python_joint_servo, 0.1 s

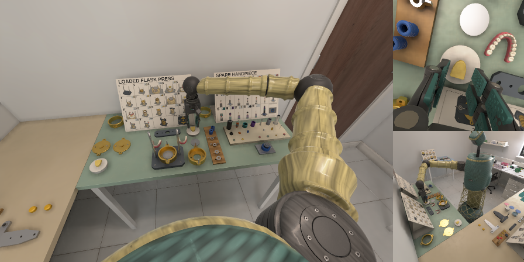R joints 95 66 78 107 90 82 -115, 695 -401 847, 0 0 -100, 42 91 0, 39. Torso joints 583. Base. Head -33 44. Camera 119 -46 1435, 60 -40 -70, -55 -83 0
arm.servo_j([1.663, 1.156, 1.353, 1.871, 1.571, 1.434, -2.002])
arm.gripper.move(0.039)
torso.move(0.583)
base.move(0.000, 0.000, 0.000)
head.move(-0.584, 0.768)

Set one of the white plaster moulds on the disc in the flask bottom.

arm.servo_j([1.654, 1.153, 1.347, 1.868, 1.565, 1.421, -1.997])
head.move(-0.581, 0.768)
